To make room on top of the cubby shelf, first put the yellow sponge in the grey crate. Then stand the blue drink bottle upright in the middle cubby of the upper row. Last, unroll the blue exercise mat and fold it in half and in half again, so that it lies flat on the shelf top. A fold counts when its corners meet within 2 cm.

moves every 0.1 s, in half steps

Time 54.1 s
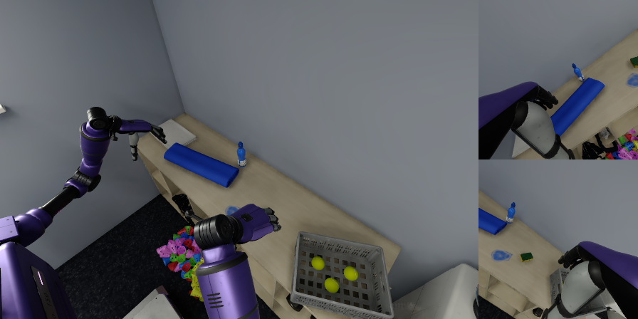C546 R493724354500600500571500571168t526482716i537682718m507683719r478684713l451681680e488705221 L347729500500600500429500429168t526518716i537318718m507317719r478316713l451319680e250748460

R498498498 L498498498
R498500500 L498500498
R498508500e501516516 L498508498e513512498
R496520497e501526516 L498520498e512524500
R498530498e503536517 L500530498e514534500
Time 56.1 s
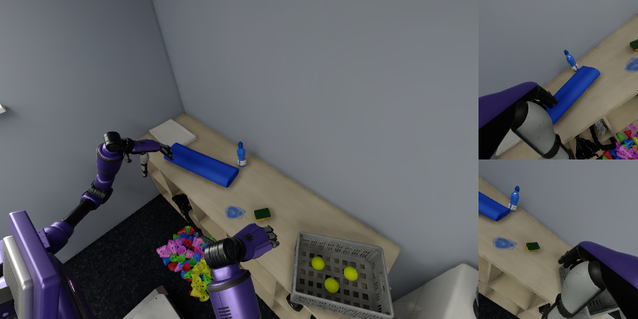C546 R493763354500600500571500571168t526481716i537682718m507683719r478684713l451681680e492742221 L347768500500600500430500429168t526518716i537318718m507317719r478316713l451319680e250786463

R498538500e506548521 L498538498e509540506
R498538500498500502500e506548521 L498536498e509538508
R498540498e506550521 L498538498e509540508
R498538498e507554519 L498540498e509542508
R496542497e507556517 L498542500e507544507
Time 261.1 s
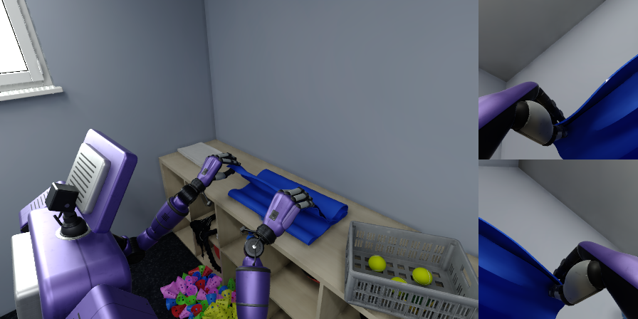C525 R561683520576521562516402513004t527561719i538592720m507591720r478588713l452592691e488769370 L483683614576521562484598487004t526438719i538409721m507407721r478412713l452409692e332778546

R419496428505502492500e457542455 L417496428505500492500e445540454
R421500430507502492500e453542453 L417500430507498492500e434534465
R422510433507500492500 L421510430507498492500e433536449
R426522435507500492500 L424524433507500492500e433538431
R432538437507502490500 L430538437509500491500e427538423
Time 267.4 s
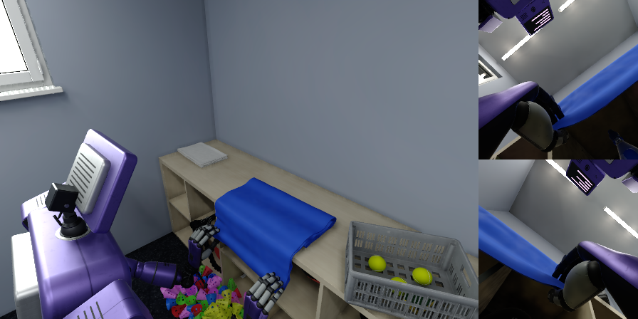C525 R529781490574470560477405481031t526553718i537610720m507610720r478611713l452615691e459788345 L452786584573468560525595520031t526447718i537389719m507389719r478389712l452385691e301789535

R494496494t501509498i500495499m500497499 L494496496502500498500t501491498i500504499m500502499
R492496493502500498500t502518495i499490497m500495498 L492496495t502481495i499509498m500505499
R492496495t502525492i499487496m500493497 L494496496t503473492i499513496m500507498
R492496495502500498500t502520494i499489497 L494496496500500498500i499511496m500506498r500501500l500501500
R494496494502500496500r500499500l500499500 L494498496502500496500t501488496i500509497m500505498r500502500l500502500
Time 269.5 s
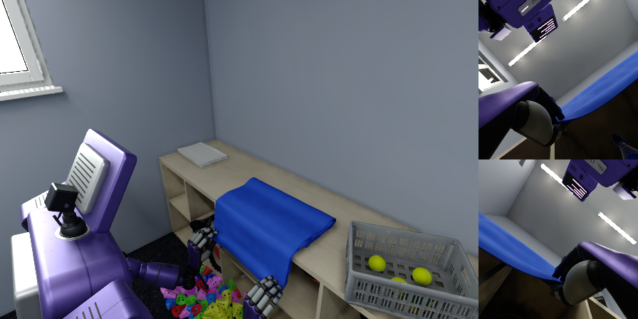C525 R527783487571462559471407476008t528568716i537602719m507601719r478598713l452601691e460788348 L450788582570458558532591526006t528429715i537397719m507396719r478402712l452398691e306789534

R498520498509502489500t499499500i500496499l500499500 L504518498511500485500t499500500
R496518500509502491500m500499500 L504510498509500489500t499501501i500505499l500501500
R496520500507502492500t499500500i499497499l500499500 Lt499501501i500504499
R496516500504502494500t499500500 L500498500t499501501r500501500l500501500
Rt499499501i500498500 Lt499501500l500502500
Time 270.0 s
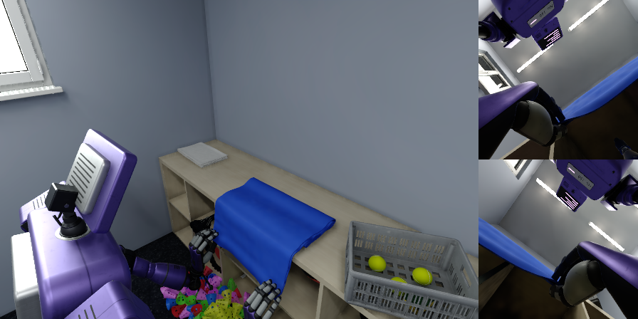C525 R526788487567450555461413469011t527565717i536602720m507602719r478596713l452600691e460787364 L450789582567450555539587531008t527433717i537398720m507399719r478403712l452399691e321787534

L498500498498498502500r500502500
R498498498498500504500t500499500 Lt500501500m500501500
Rt500501500r500499500l500499500 Lt500501501i500501500
Lt500502501
Rt500501500
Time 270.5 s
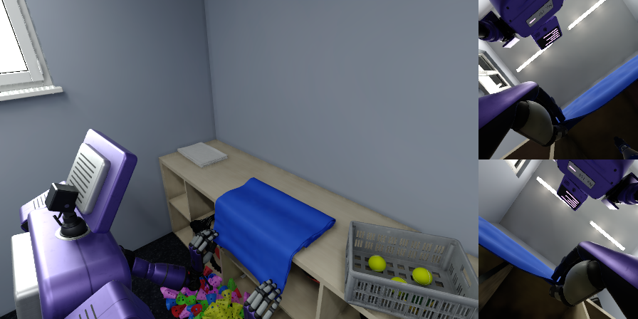C525 R526788487568452555463412470011t527564718i537601720m507601719r478596713l452599691e460787363 L450789582567451556538587531009t526435718i537399720m507400719r478404712l452401691e320787533

Rr500499499 Ll500501500
Rm500498500
hold
hold
R496504496i500497499r500499500l500499500 L496494498t500497499i500502499m500501500
R492510493 Lt501489497i499506498m500503499
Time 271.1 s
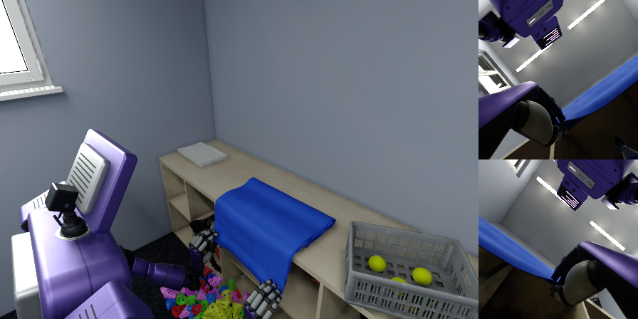C525 R526788486568452555463412470011t526564718i537601720m507601720r478595713l451598691e460787363 L450789582567451556538587531009t526435717i537400719m507400719r478404712l452402691e320787533

R490514493 L496494498t502480494i499511497m500506498
R490512493t500503499i499496499m500498499 Lt502476491i499513495m500507497
R492504493t501511497i499494498m500497498 Lt503477491i499514495r500501500
R496496498t502520493i499489496m500494497 Lm500508497l500501500
R498496498t503525491i499486495m501493497
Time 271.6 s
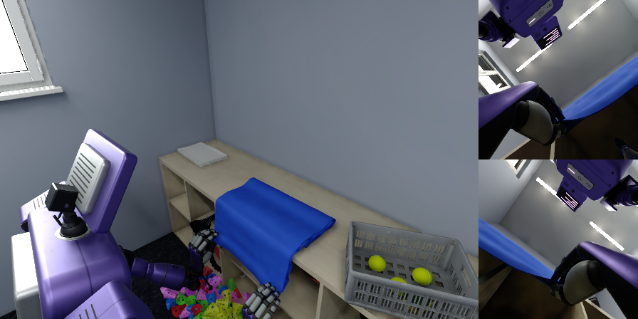C525 R524791485568452555463412470003t526569716i537598719m507599719r478594713l452598691e459788363 L450789582567451555538587531002t526429716i536401719m507401719r478405712l452402691e319787533

Rt503523492
R498498498
Rm500494498 Lr500501500
Rt503523492i499485495r500499500l500499500
hold
Rm500493497
Ri499484494r500499500l500499500
Rt503524491
R498498498r500499500
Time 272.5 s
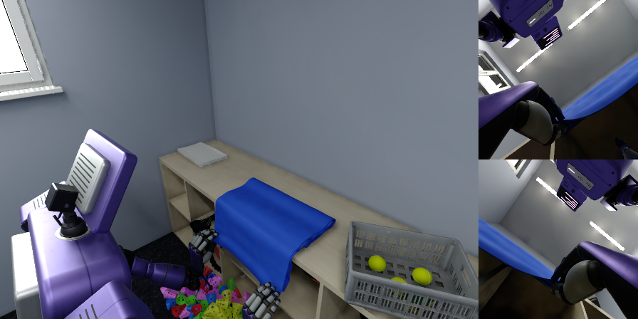C525 R524790485568452555463412470001t526571716i537598720m507597719r478593713l451596691e459788363 L450789582567451555538587531001t526429716i536401719m507402719r478406712l451403691e319787533

R492494493500500502500 L494494496498500502500e504498504
R487486489498500504500 L487486489496500504500
R475472480494500506500 L473474480495500508500
R466462472491500509500 L462464469493500510500
R456454463491498511500 L452456463491502509500
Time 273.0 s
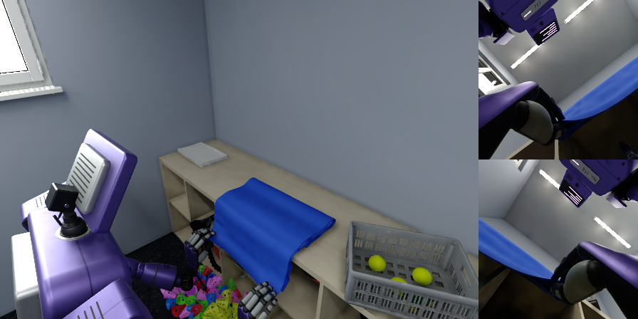C525 R519785481572462558470408476001t526570716i537598719m507597718r478593713l451596691e457789347 L444783578570460559531591526000t527429716i536402719m507403718r478406712l452403691e303788535

R453446461493498510500 L449450458491502509500t503477492
R453440459493498508500 L447442458493502510500e404492499
R451428461493498508500 L449430460495502508500e410488500
R455416461493498508500 L450418463495502508500i499514495
R460406467496498506500 L458410467496502506500l500501500
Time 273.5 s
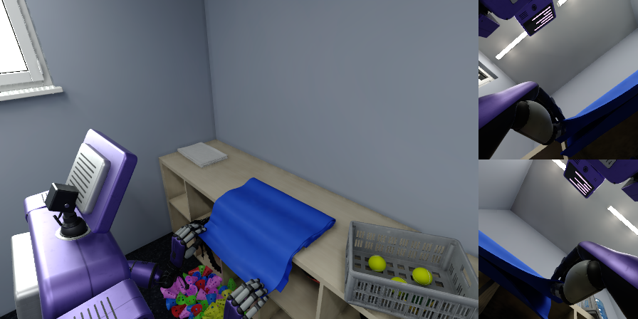C525 R507767472576479561484402488001t526570717i537598719m507597718r478593713l451596691e452786316 L432766568575478563517597515000t527429716i536402719m507404718r478406712l452403691e270785535

R468398472498498504500 L464402473496502504500
R475394478500498502500i499485495 L473398480498502502500e461484507
R481390483500498502500 L479394485498502500500
R493392491500498502500 L488394493498500500500
R502392500500498502500m501493498r500499500 L500394502498500502500
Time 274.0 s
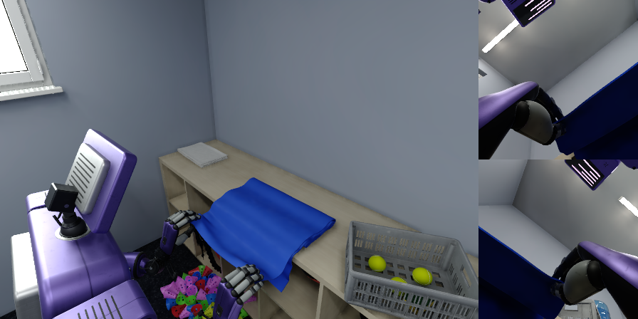C525 R503739469577490563492401494001t526570717i537597719m507596718r478593713l451596691e451781302 L428739564576489563509599508000t527429716i536402719m507404718r478406712l452404691e254780536

R515394509500500502500i499485495e509506521 L511396511498500502500t502476491r500501500
R523394516500500502500l500499500 L519396517498500500500
R529394522500500502500 L525398522498502500500i500515495
R532394524500500504500t503526490 L530398526498502500500
R534394526500498504500i499485494 L530398526498500502500
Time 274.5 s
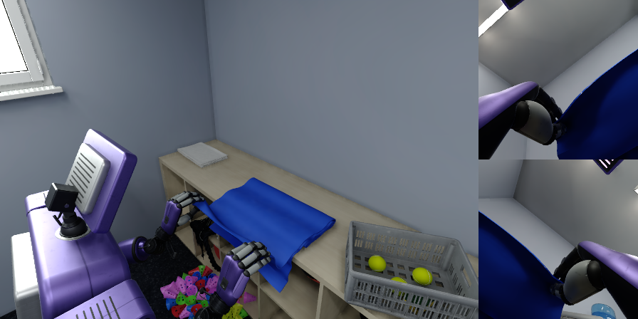C525 R512712475578499563499400500001t527569717i537596719m508595718r478592713l451595691e451785310 L436713571577497563502600502000t527429717i537402719m507405718r478407712l452404691e260782537

R534396526500498502500 L530398526498500502500m501505498
R536396529500500502500e546504585 L534400528496500502500
R540400531500500504500e564494591 L536402533496500502500
R544404535500500504500i499485495e578482590 L540404535498500502500e598488559
R546408537498498504500e588470586 L542408537498500504500
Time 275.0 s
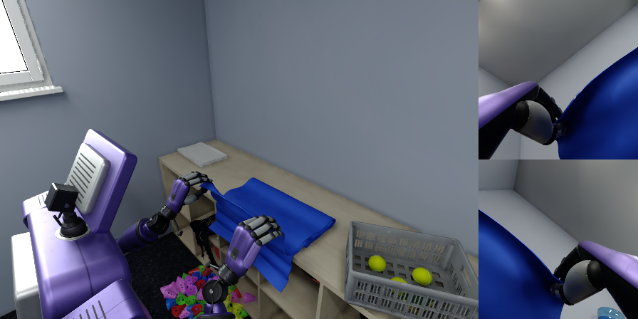C525 R524688485578507563505400505001t527569717i537596719m508595718r478592713l451595691e464785332 L448689580577506564495600496000t528429717i537402719m508406718r478407712l452404691e282784543

R547410539498498506500e592458584 L543410539496500504500e605478553
R547412539498500506500e595448583 L545414539496500506500e615490524
R549410539496500506500r500499500 L545412541496500504500e620490510
R549412541496498506500 L543412541496500504500e622484506
R549410541496498506500 L545410541496500504500e626480501
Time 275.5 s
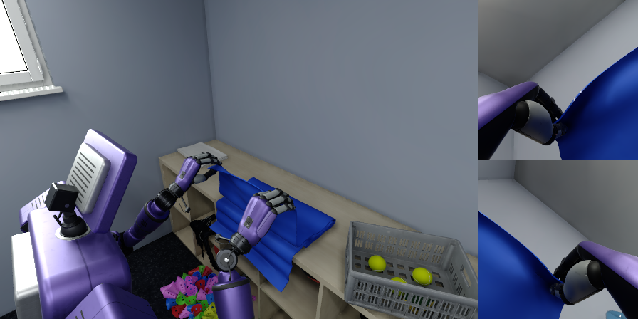C525 R538667498577518562514402511001t527568717i537596719m508595718r478591713l451595691e490769354 L461669592576517563486598490000t528430717i537402719m508406717r478407712l452404691e312777556

R551410542496500506500 L547408541496500504500e633474495
R553408544493500508500t502527490 L549410543494500504500e621456512
R551408544495498508500 L549410543494500504500e600436537
R549410541496498506500m500494498 L547412545496500504500
R551416542496498506500 L549416545496500504500
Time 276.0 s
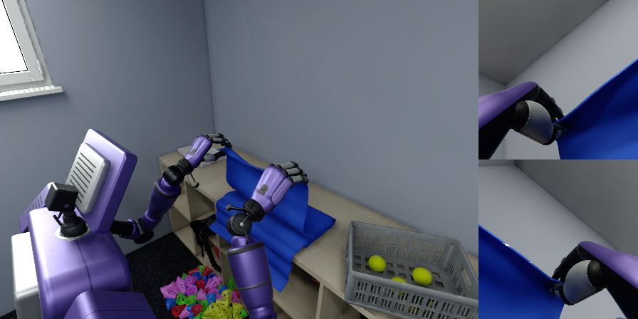C525 R553645511575529560522404519001t527568717i537595719m507594718r478591713l451595691e509746375 L476648605574528561478596483000t528430717i537403719m508406717r478407712l452404691e341760566

R555424544498498506500 L551424546496500504500
R555430546498498506500l500499500e527432552 L551430546496500504500
R553436546498500504500t502528490e523436546 L551436548496500502500
R553440544500500504500e517440543 L551440548498500502500
R555444546500500504500i499486495 L553444548498500502500
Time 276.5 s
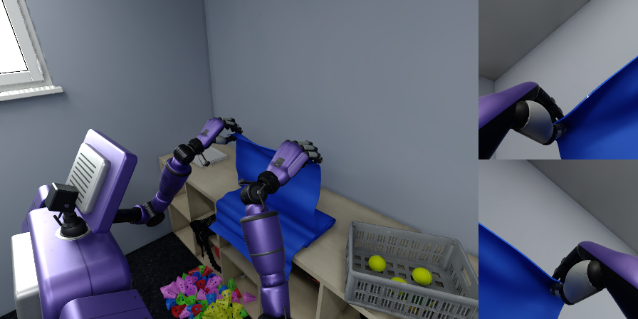C525 R569630524572538558529408524001t527568718i537595719m507594718r478591713l451594691e517724389 L492633619571537560471593477000t528430717i537403719m508406717r478407712l452404691e358737576

R555444546500498504500 L553444548498500502500e539436515
R553446544500498502500i499485495 L551444546498500502500e537436513
R551446542500500502500 L547444545498500500500e538438509
R544452537500500502500m500494498 L543452539498502500500
R536458533502500500500t502529489r500499500 L534460534498500498500
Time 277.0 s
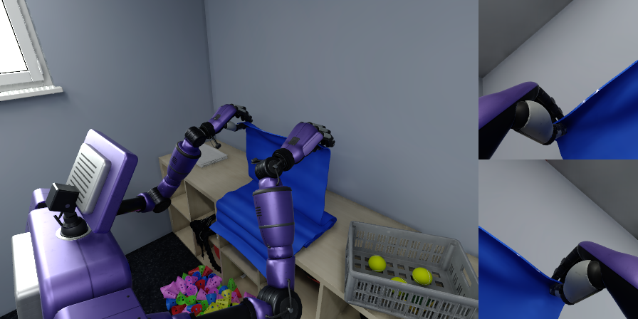C525 R583619537570545556535411529001t527567718i537594719m507594718r478591713l451594691e520705401 L506621632569544557465590472000t528430717i537403718m508406717r478407712l452404691e368716581

R525468520504500498500l500499500 L523468522500500496500
R515478511504500498500t502530489 L513476509502500496500
R506486502 L504484506
hold
Rm501494497
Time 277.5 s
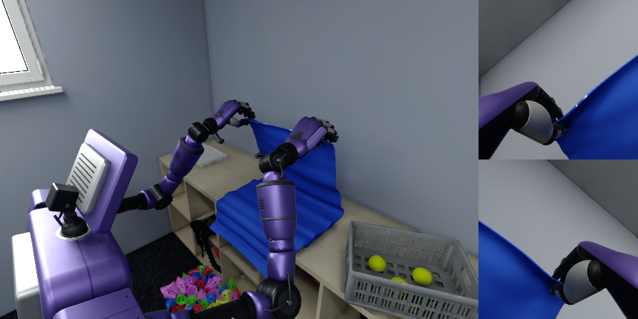C525 R586615540570545556535411529000t527567718i537594719m507594718r478590713l451593691e520700404 L509618634569544557466590472000t528430717i537403718m508406717r478407712l452404691e371711581

R498494498
hold
Rm500494498 L498496498
hold
hold
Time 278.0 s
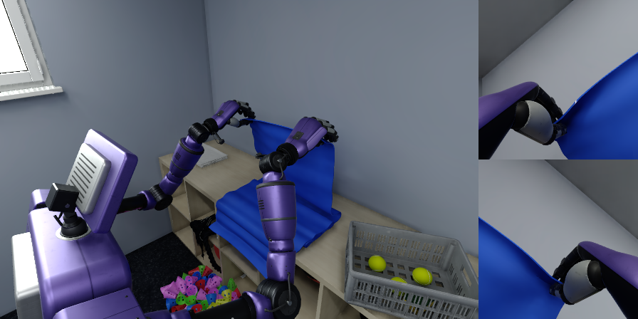C525 R586615540570544556534410528000t527567718i537595719m507593718r478590713l451593691e519701404 L509617634570543557467590473000t528430717i537403718m508406717r478407712l452404691e371712581

hold
hold
hold
hold
hold
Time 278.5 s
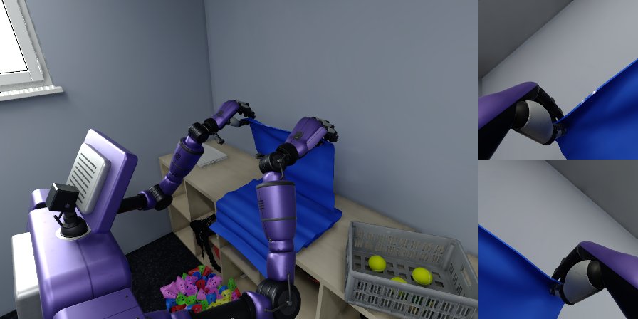C525 R586615540570544556534410528000t527567718i537595719m507593718r478590713l451593691e519701404 L509618634570543557467590473000t528430717i537403718m508406717r478407712l452404691e371712581

hold
hold
hold
hold
hold
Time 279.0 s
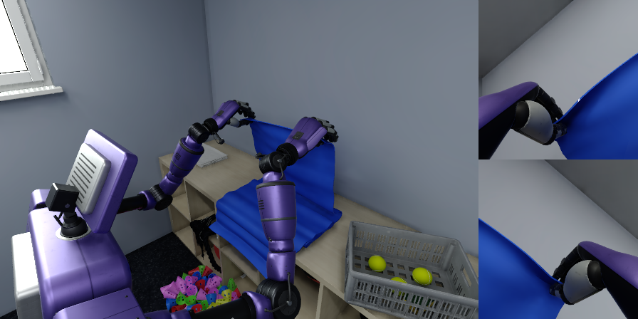C525 R586615540570544556534410528000t527567718i537595719m507593718r478590713l451593691e519701404 L509617634570543557467590473000t528430717i537403718m508406717r478407712l452404691e371712581

hold
hold
hold
hold
hold
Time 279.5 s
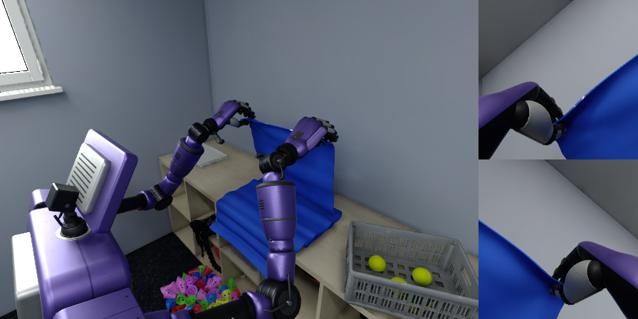C525 R586615540570544556534410528000t527567718i537595719m507593718r478590713l451593691e519701404 L509617634570543557467590473000t528430717i537403718m508406717r478407712l452404691e371712581

hold
hold
hold
hold
hold
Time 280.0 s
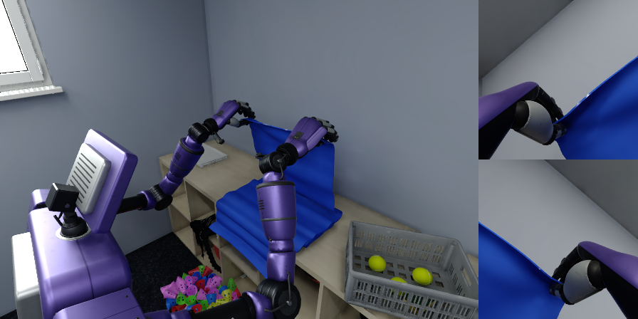C525 R586615540570544556534410528000t527567718i537595719m507593718r478590713l451593691e519701404 L509617634570543557467590473000t528430717i537403718m508406717r478407712l452404691e371712581

hold
hold
hold
hold
hold
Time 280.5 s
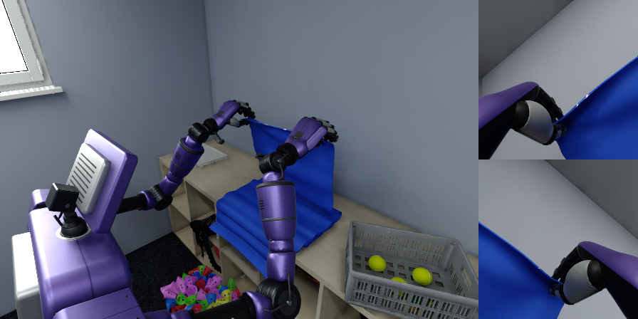C525 R586615540570544556534410528000t527567718i537595719m507593718r478590713l451593691e519701404 L509617634570543557467590473000t528430717i537403718m508406717r478407712l452404691e371712581

hold
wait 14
R491502491 L490502493
R483512485 L481510485
R470524474502500498500e497540480 L470520474502500498500
R460534463502500496500e496554470 L460530463504500496500
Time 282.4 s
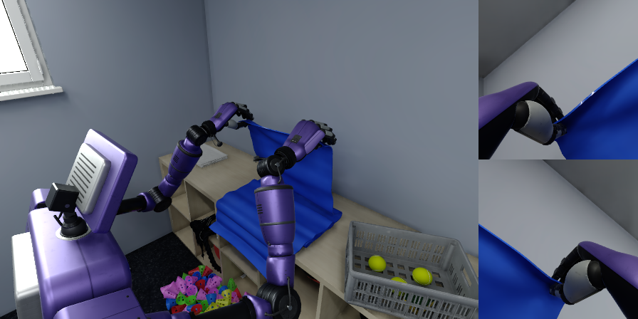C525 R583618537570543557534410527000t527567718i537595719m507593718r478590713l451593691e520705401 L506620631570542558468591473000t528430717i537403718m508406717r478407712l452404691e369716580

R447548452504500494500e493572461 L447544452504500494500
R437560448504500494500 L440556446504500494500
R436568446502500494500 L436566444504500496500
R436570444502500494500 L436568444504500496500
R436572444502500494500i498485494e472586446 L436572444504500496500e440590468
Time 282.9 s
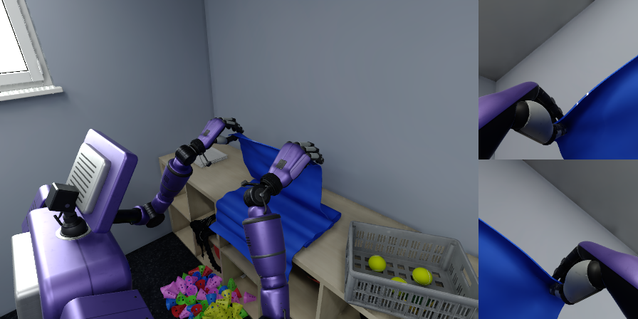C525 R567634523573534560526406522000t527568718i537595720m507593718r478590713l451593691e516729387 L490636617573533560475594479000t528430717i537403719m508406717r478407712l452404691e356741574

R436576446504502494500e468586444 L440576444506500496500e434590463
R437580448504502494500 L442578444506498494500e433592453
R439582450502500494500 L442580446504498494500e430592443
R441578450502502494500 L442578446504500494500e428588435
R441576450504502494500 L441576450506500494500e424582433
